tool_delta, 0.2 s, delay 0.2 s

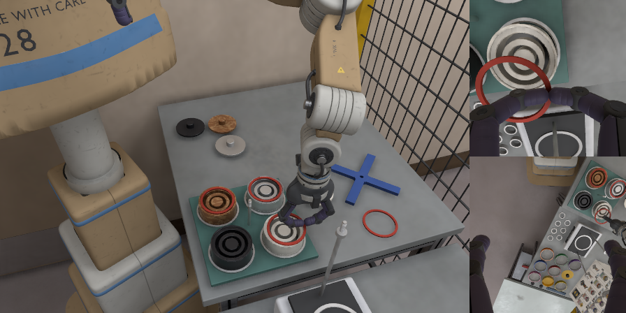R -179 155 342, 0 100 0, 78 0 63, 126, tips 0 -74 146, 0 74 147. L 142 646 464, 0 100 0, 99 0 17, 0, tips 0 9 130, 0 -7 130. Base. Camera 740, -1 69 72, 100 1 0

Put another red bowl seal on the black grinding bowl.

R500500500500500500500 L492458499500500529500t500496498i500505497 B500500500
